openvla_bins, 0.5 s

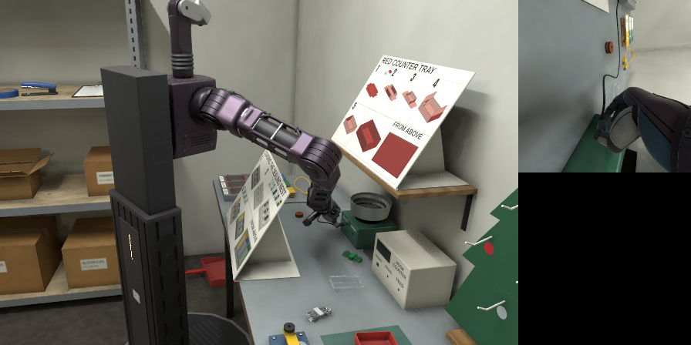R 267 179 1421, 64 70 32, -16 -29 94, 0, tips 16 32 90, 16 47 90, 5 36 62, -8 33 56, -18 33 50. Base. Camera 705, 1 -94 -35

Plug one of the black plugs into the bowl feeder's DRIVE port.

137 127 129 128 128 126 0 130 138 122 130 119 123 128 128 126 128 128 125 129 128 126 128 128 128
